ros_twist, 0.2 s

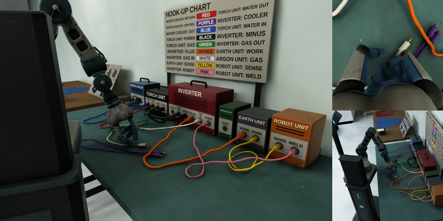R 176 -295 25, -14 -37 -92, -78 61 -12, 25, tips 0 -22 157, -12 0 129, 0 22 157, 23 0 97. Base. Camera -663 -192 391, 92 -28 -28, -30 -95 -2

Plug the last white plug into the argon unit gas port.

twist: {linear: {x: 0.073, y: -0.001, z: 0.000}, angular: {x: -0.01, y: 0.02, z: -0.03}}
gripper: {position: 0.026}
thumb: {thumb_x: 0.000, thumb_y: 0.000, thumb_z: 0.000}
index: {index_x: 0.000, index_y: 0.000, index_z: 0.000}
middle: {middle_x: 0.000, middle_y: 0.000, middle_z: 0.000}
ring: {ring_x: 0.000, ring_y: 0.000, ring_z: 0.000}
cmd_vel: {linear: {x: 0.000, y: 0.000}, angular: {z: 0.00}}
